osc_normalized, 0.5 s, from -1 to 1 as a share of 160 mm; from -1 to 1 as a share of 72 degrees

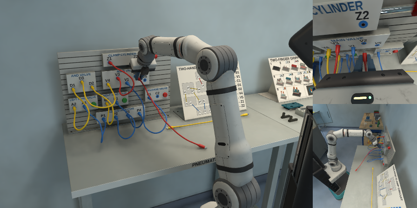R 513 -455 275, 38 -52 -77, -81 -59 0, 12. Base. Camera 149 679 606, 22 -90 -37, -97 -24 0

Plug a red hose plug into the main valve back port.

[0.082, -0.108, -0.003, 0.000, 0.000, 0.000, 1.00, 0.000, 0.000, 0.000]
